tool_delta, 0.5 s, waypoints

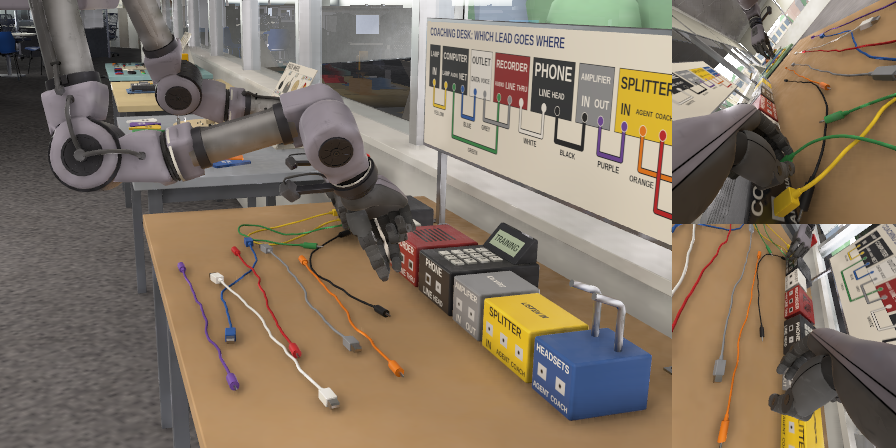R 71 362 1124, 33 93 -17, 25 8 96, 29, tips 15 25 124, 22 69 125, 5 69 126, -11 40 67, -27 38 59. L 22 449 1701, 24 96 -16, -24 22 94, 6, tips 14 -36 123, 21 -57 125, 5 -58 125, -11 -40 62, -27 -38 56. Base. Camera 1291, 0 26 97, 100 0 0

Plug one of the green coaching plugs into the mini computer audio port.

R500500500500500500499t500500500i500500500r500500501l500500500 L494501499501501503494t504470485i499516494m500514492r500499495l500499497 B500500500
